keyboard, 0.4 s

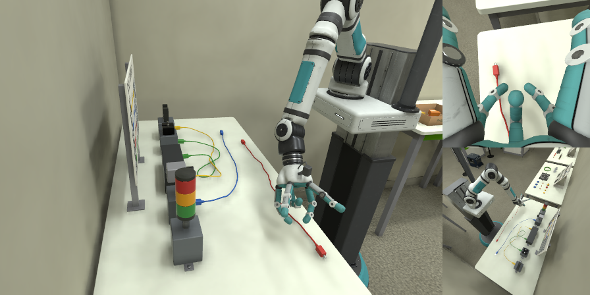R 240 515 592, 7 74 -67, -63 55 55, 97, tips 0 -125 122, 111 -36 130, 14 19 147, 12 -17 93, -23 -7 146. Base. Camera 597, 2 46 89, 100 -5 0

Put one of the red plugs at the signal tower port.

> d43 f23 s15 k3 q8
